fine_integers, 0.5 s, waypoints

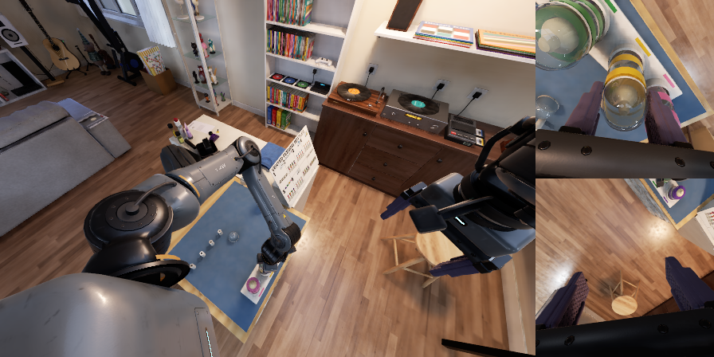R 461 47 1424, 0 0 -100, 0 100 0, 94. L 246 206 909, -14 5 -99, -32 -95 0, 51. Base. Camera 191 66 1735, 25 53 -81, 91 -42 0
46083,4698,142439,0,31416,0,9400,24616,20650,90916,-30676,5085,2284,5145,0,0,0

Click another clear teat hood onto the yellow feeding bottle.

46078,4721,142435,0,31415,-1,9400,24555,20677,90305,-30964,5121,153,4158,11,3,-3
